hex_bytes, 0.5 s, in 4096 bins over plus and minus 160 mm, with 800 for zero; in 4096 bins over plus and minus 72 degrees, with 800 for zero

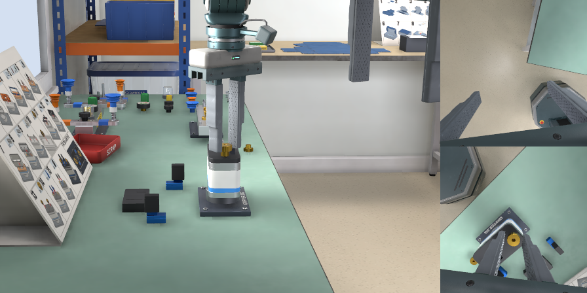R 12 310 1201, 0 100 0, -75 0 -67, 34. L 200 132 804, 0 100 0, -40 0 92, 128. Base. Camera 439, 0 26 97, 100 -1 0

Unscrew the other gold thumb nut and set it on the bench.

7FE8017FC80080186EBC3800800800800800800000800800800
